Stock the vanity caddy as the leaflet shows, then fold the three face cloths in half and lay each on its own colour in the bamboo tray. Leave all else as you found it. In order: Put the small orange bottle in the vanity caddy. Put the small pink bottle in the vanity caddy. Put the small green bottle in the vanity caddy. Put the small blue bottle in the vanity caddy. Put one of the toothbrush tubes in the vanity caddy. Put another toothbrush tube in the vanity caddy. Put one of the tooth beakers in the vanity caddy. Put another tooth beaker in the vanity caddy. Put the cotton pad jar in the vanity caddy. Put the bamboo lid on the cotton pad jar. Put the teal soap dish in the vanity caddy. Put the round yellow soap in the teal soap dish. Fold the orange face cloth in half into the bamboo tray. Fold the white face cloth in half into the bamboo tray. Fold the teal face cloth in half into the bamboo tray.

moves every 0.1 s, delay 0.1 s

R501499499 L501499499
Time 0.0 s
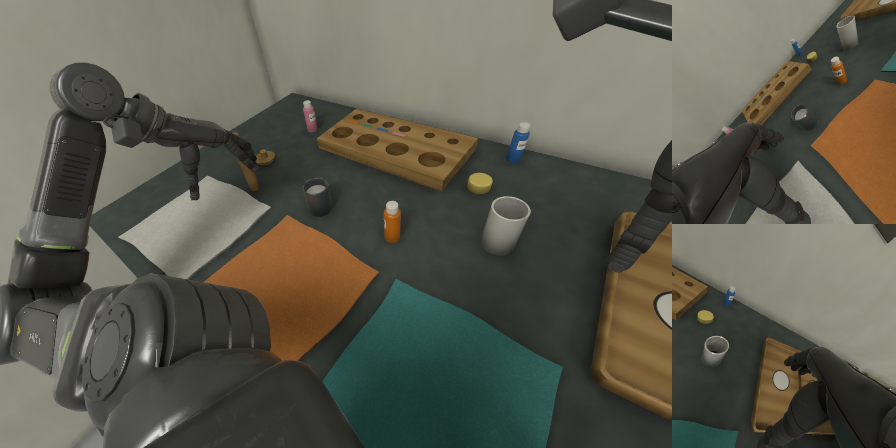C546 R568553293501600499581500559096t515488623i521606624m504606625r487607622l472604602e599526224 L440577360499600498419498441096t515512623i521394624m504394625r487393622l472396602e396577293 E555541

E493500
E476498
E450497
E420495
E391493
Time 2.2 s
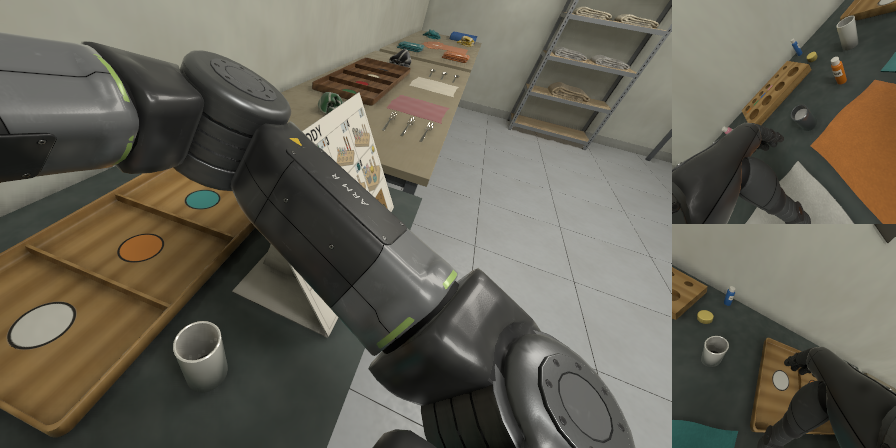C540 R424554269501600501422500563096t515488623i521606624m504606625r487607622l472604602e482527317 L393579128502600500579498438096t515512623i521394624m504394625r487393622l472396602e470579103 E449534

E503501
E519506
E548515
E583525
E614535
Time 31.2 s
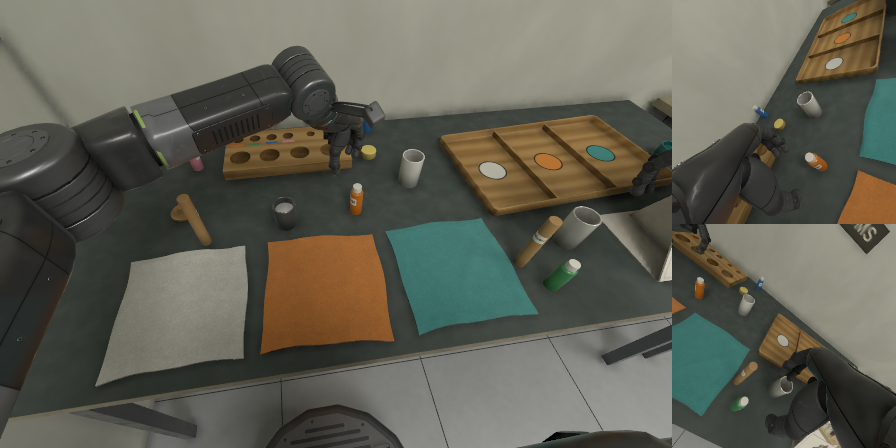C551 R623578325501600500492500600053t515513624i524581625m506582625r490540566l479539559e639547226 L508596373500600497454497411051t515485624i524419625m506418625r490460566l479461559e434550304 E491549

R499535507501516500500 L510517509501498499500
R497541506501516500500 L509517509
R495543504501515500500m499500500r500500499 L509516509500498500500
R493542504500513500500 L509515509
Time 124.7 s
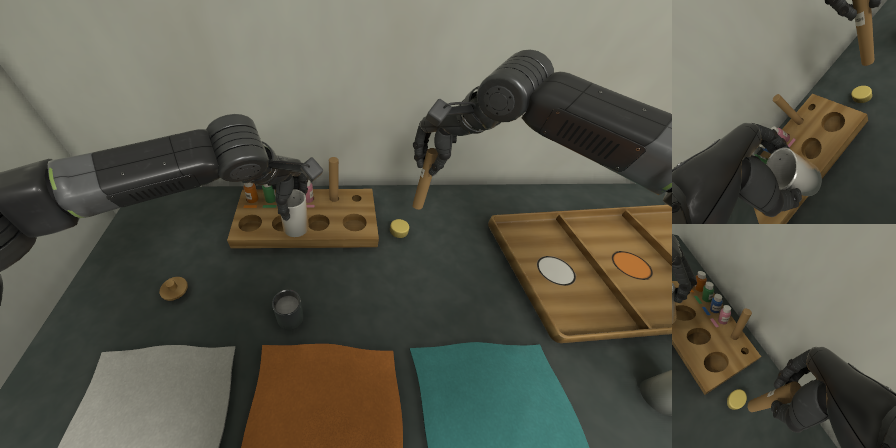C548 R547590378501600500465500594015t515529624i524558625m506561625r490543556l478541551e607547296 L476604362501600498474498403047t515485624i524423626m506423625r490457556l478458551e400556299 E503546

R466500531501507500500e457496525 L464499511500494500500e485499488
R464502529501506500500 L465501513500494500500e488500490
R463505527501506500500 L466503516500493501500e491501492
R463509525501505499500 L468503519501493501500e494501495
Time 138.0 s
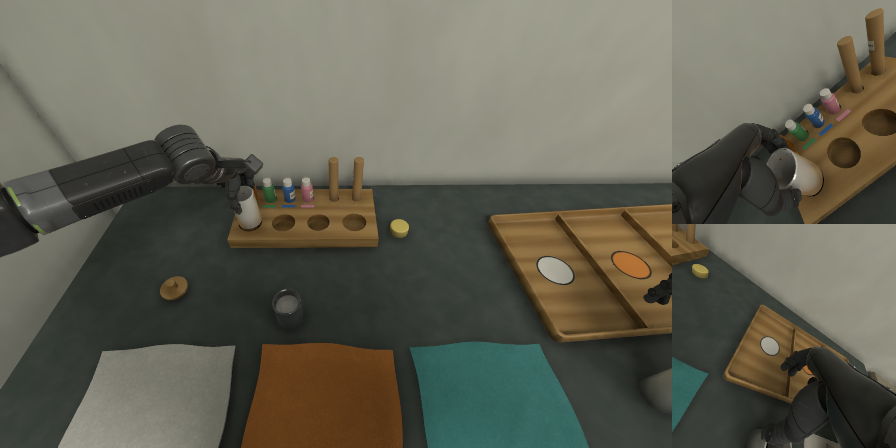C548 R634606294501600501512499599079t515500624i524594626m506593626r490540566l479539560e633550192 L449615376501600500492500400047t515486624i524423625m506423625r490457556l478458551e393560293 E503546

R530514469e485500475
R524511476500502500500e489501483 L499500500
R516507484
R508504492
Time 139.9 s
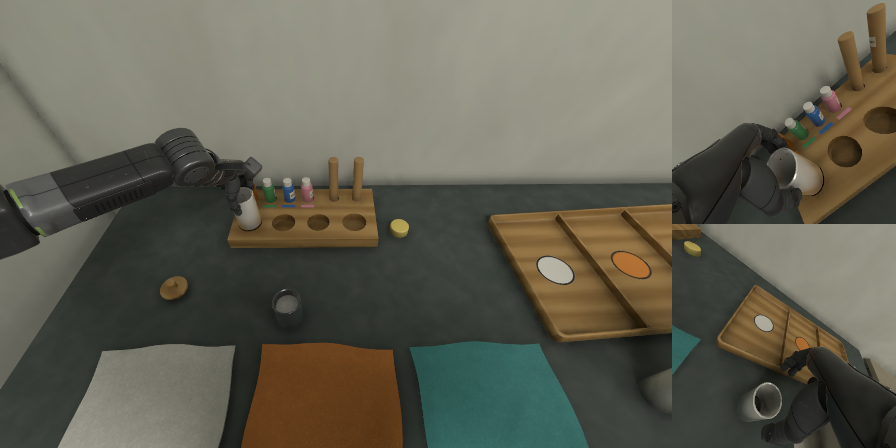C548 R645611283501600500514499599079t515500624i524594626m506593626r490540566l479539560e628550183 L448616377501600500492500400047t516486624i524423625m506423625r490457556l478458551e393560293 E503546

L499499500
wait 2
L498500500
L498501500
L499502501
L499502501
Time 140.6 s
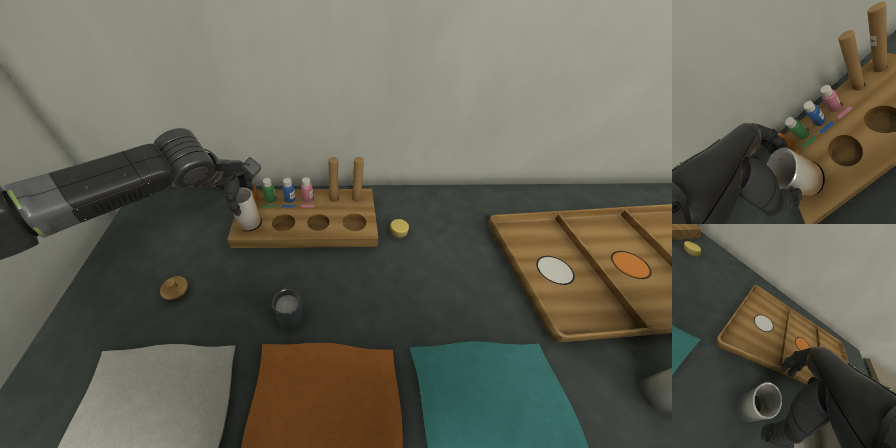C548 R645611283501600500514499599079t515500624i524594626m506593626r490540566l479539560e628550183 L448616376501600500492500400047t516486624i524423625m506423625r490457556l478458551e393561293 E503546

L499502501
L499502500
L500502500
L500502500
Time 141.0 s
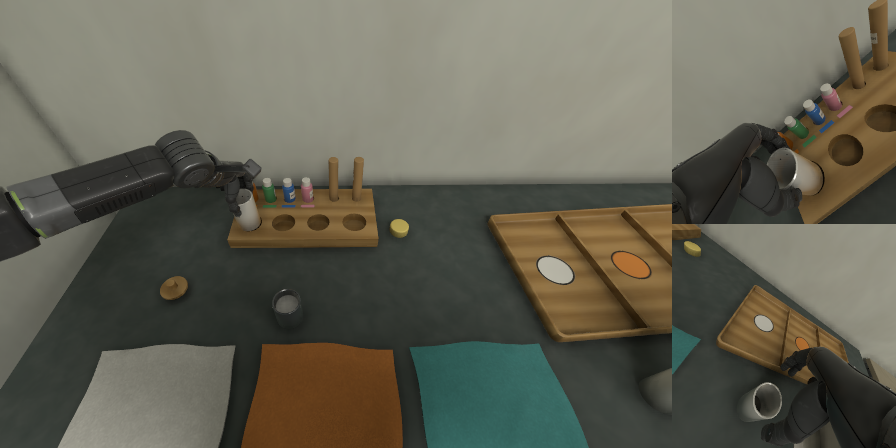C548 R645611283501600500514499599079t515500624i524594626m506593626r490540566l479539560e628550183 L448618377501600500492500400047t516486624i524423625m506423625r490457556l478458551e393561293 E503546

hold
hold
L499501500
L499502500
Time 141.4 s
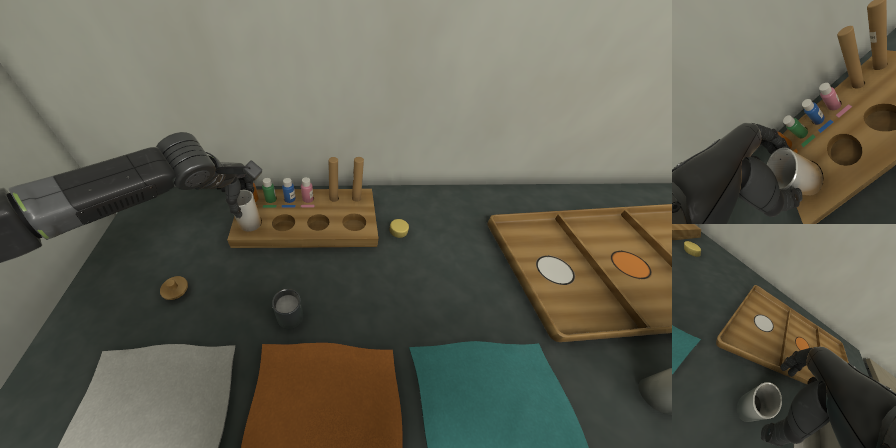C548 R645611283501600500514499599079t515500624i524594626m506593626r490540566l479539560e628550183 L448618377501600500492500400047t516486624i524423625m506423625r490457556l478458551e393561293 E503546

L499504500
L499506500
L498508501t500476495i498513498m500511497
L497509501
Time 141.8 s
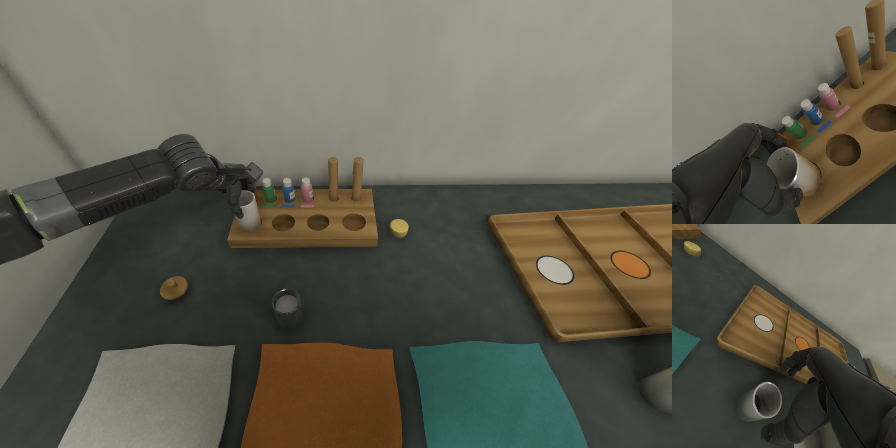C548 R645611283501600501514499599079t515500624i524594626m506593626r490540566l479539560e628550184 L448619377502600501492501400047t517486624i524423625m506424625r490457556l478458551e393562293 E503546

L496511500
L495512500
L494513500
hold
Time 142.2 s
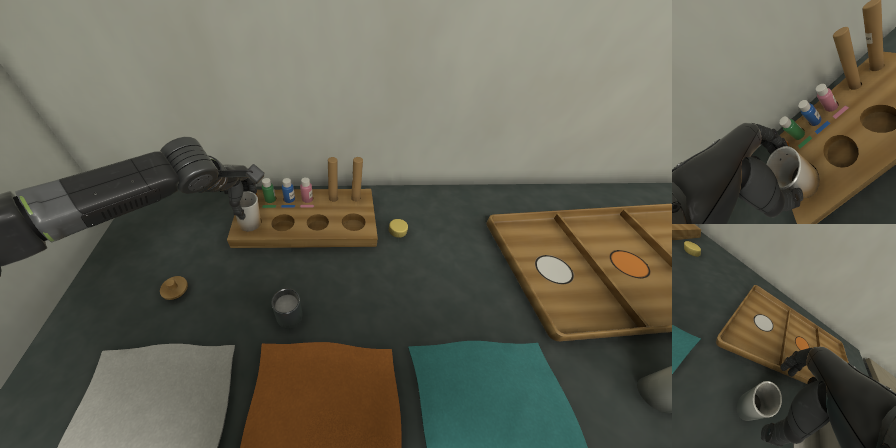C548 R644611284501600501514499599079t515500624i524594626m506593626r490540566l479539560e627550184 L449620377502600501491501400047t517486624i525423625m506424625r490457556l478458551e393563294 E503546

L493512500t498476496m500510498
hold
hold
hold
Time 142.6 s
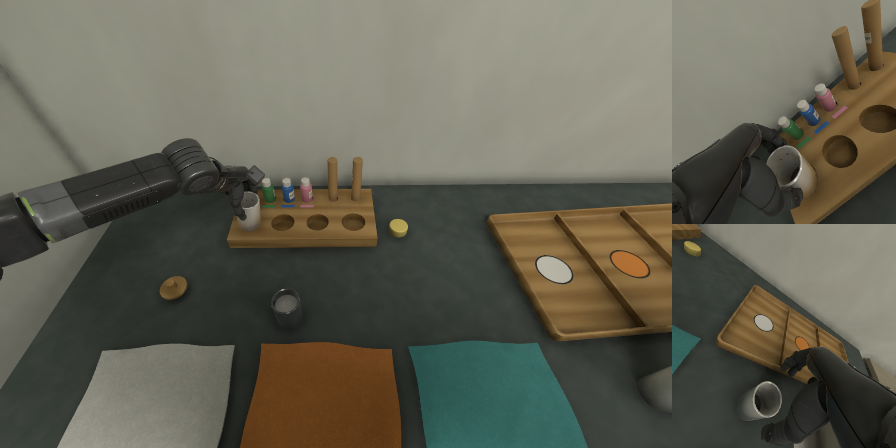C548 R644611284501600501514499599079t515500624i524594626m506593626r490540566l479539560e627550184 L449620377502600501491501400047t517486624i525423625m506424625r490457556l478458551e393563294 E503546

L492508500
L491506499t497476495m500509498
L492502500
L493500500
L495497500
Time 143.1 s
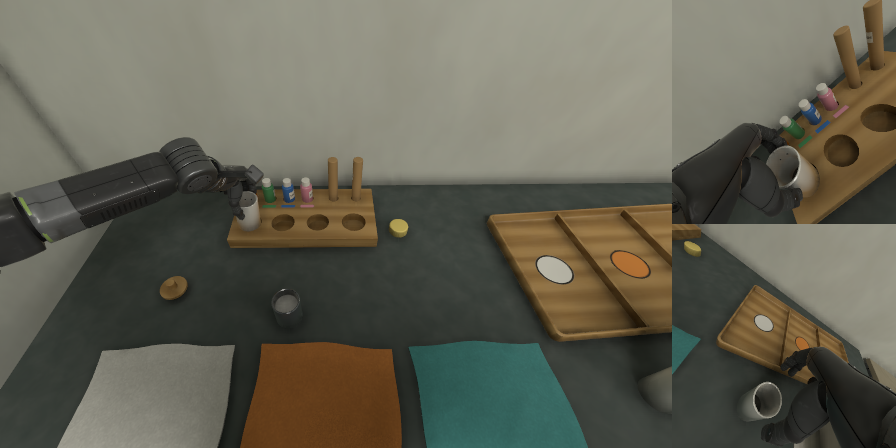C548 R644611283501600500514499599079t515500624i524594626m506593626r490540566l479539560e627550184 L448619377502600501491501400047t516485624i525423625m506424625r490457556l478458551e392562293 E503546

L496495499
L497492500
L498490500
L499490500t502476496m500511497
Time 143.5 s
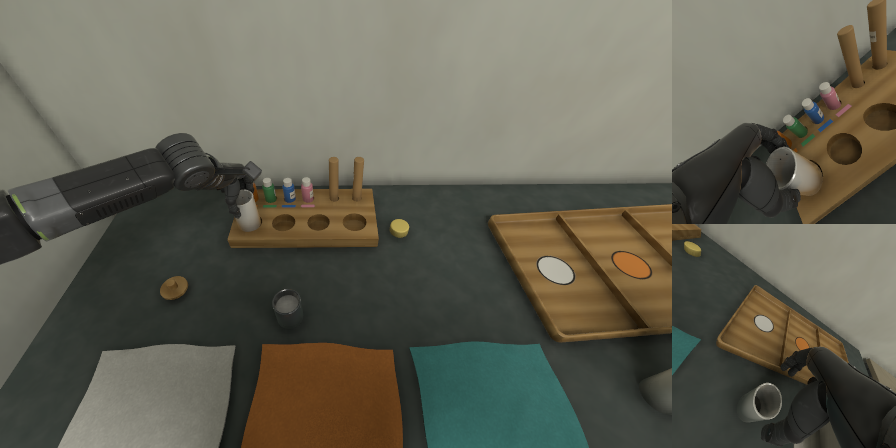C548 R645611283501600500514499599079t515500624i524594626m506593626r490540566l479539560e628550183 L448617376502600500492500400047t513485624i525423625m506423625r490457556l478458551e392561292 E503546

L500493500
hold
Lt504476496
hold
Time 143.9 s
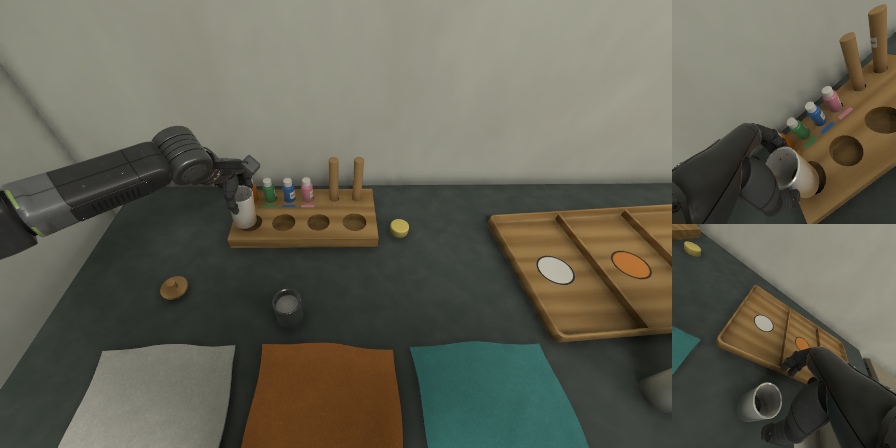C548 R645611283501600500514499599079t515500624i524594626m506593626r490540566l479539560e628550183 L447615376501600500492500400047t513485624i525423625m506423625r490457556l478458551e392561293 E503546

hold
L500500501
L502500501
L503500502
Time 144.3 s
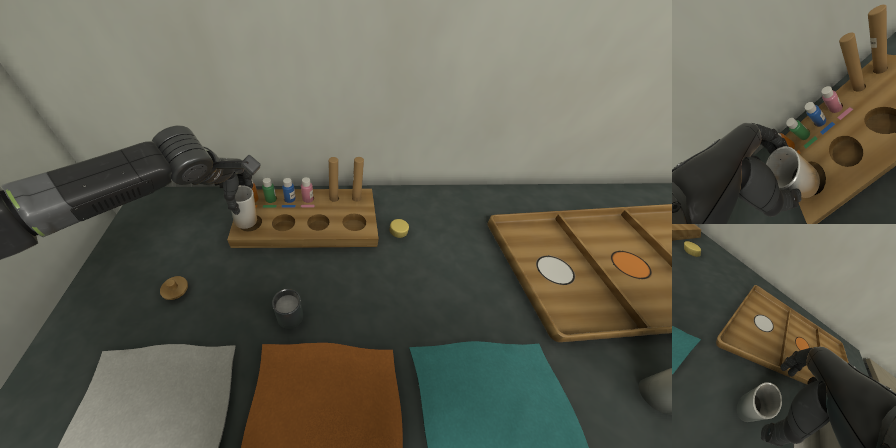C548 R645611283501600500514499599079t515500624i524594626m506593626r490540566l479539560e628550183 L448615377501600500492500400047t514485624i524423625m506423625r490457556l478458551e393561293 E503546

L503501502e502497503
L502501501
L502502500
L501503500
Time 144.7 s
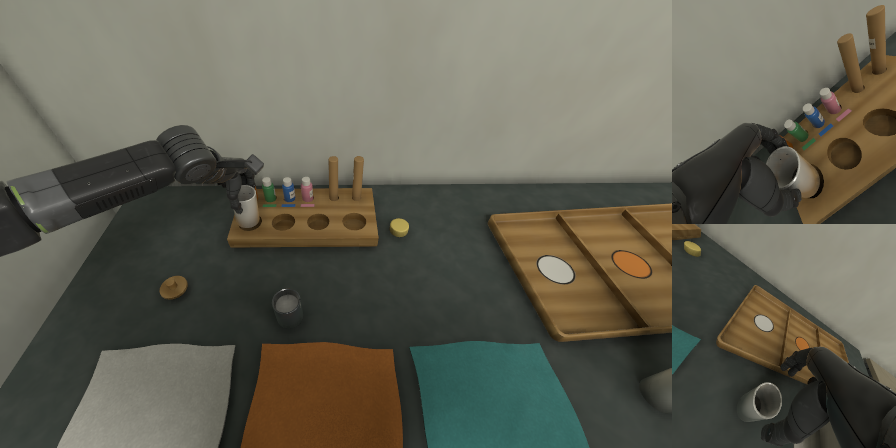C548 R645610283501600500514499599079t515500624i524594626m506593626r490540566l479539560e628550183 L449615377501600500492500400047t514485624i524423625m506423625r490457556l478458551e393560294 E503546

L499505501
L498503501
L499501500
hold
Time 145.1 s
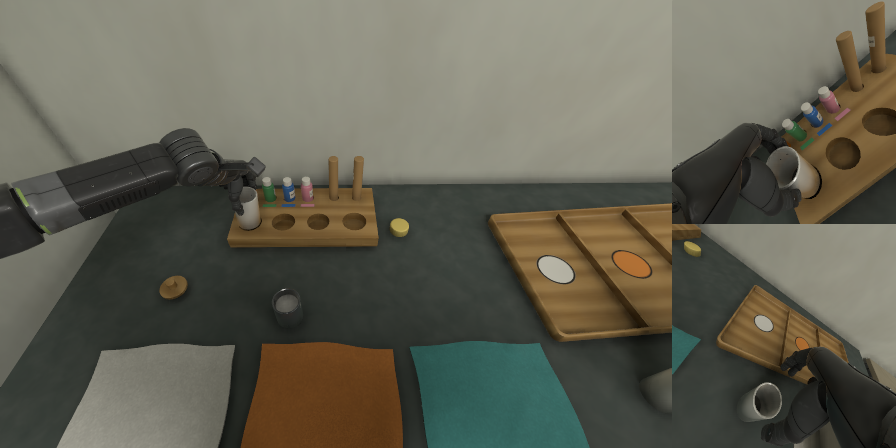C548 R645610283501600500514499599079t515500624i524594626m506593626r490540566l479539560e628550183 L449617377501600500492500400047t514485624i524423625m506423625r490457556l478458551e394560294 E503546

hold
Lt504476496
hold
hold
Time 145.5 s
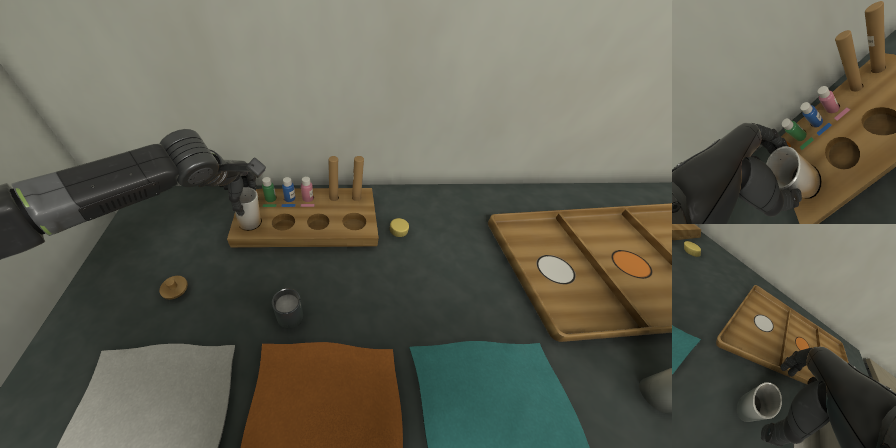C548 R645610283501600500514499599079t515500624i524594626m506593626r490540566l479539560e628550183 L449617377501600500492500400047t516485625i524423625m506424625r490457556l478458551e394560294 E503546

hold
L500499500
L501500500
Lt501476495
L500501500
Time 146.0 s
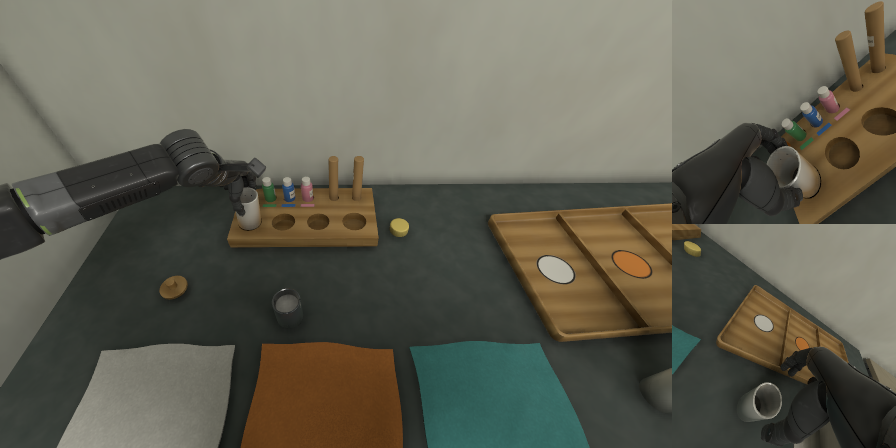C548 R645610283501600500514499599079t515500624i524594626m506593626r490540566l479539560e628550183 L450617377501600500492500400047t517485625i524423625m506424625r490457556l478458551e394561294 E503546

L500502500
L500502500
L500502500
L499502500
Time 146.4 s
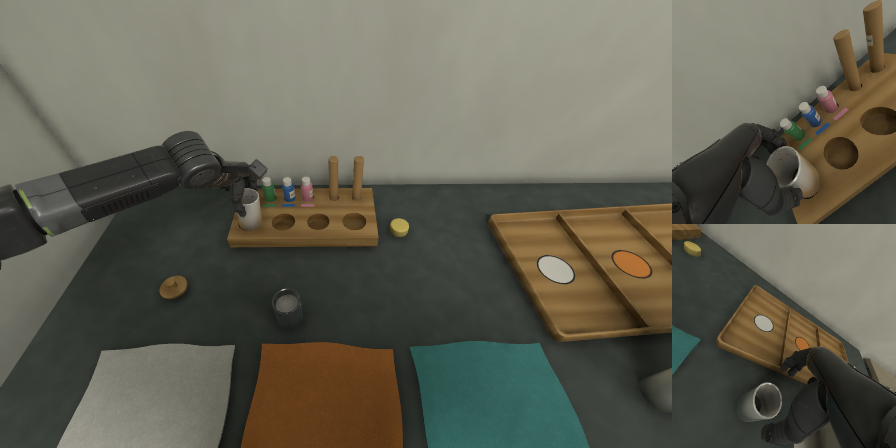C548 R645610283501600500514499599079t515500624i524594626m506593626r490540566l479539560e628550183 L450618377501600500492500400047t516485625i524423625m506424625r490457556l478458551e394561294 E503546

L499502501
L499501501
L499501500
hold
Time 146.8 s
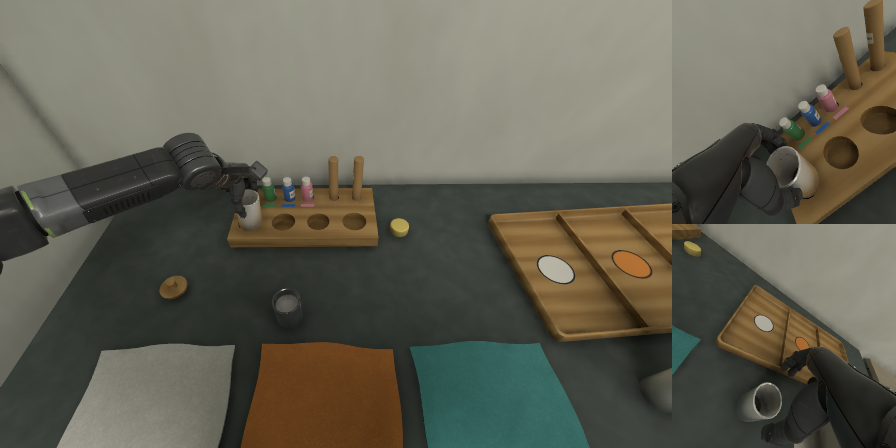C548 R645610283501600500514499599079t515500624i524594626m506593626r490540566l479539560e628550183 L450619377501600500492500400047t516485625i524423625m506424625r490457556l478458551e394561294 E503546

hold
Lt500476495
hold
hold
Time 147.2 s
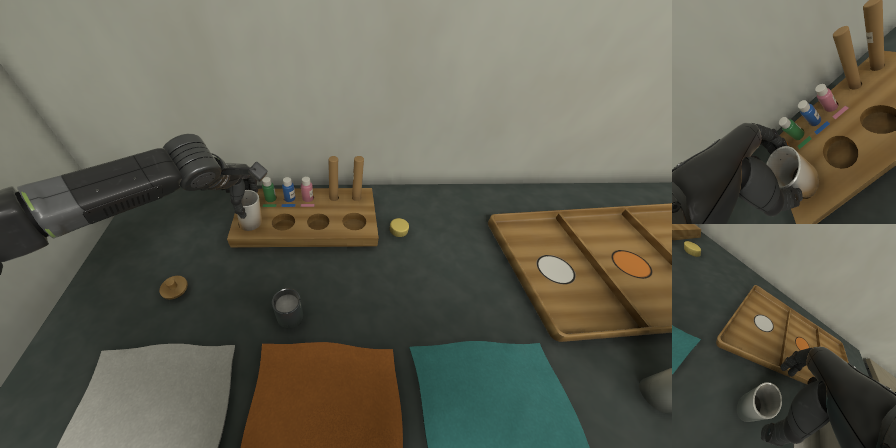C548 R645610283501600500514499599079t515500624i524594626m506593626r490540566l479539560e628550183 L450619377501600500492500400047t515485624i524423625m506424625r490457556l478458551e394561294 E503546

L498500501500500498500
L496500501500500497500
L495501501500500496500
L494501501500500496500
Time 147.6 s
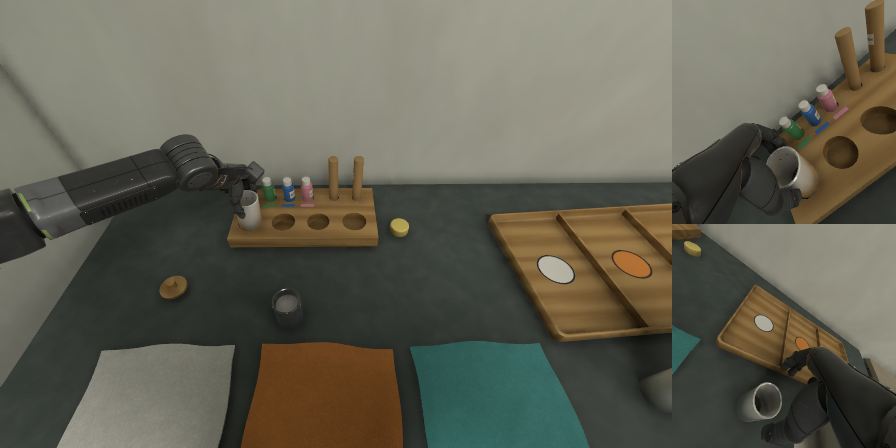C548 R645610283501600500514499599079t515500624i524594626m506593626r490540566l479539560e628550183 L449619377505600500492500400047t515485624i524423625m506424625r490457556l478458551e393562293 E503546

L495502502499500495500
L496503502499500495500
L498504501
L498505500500500498500
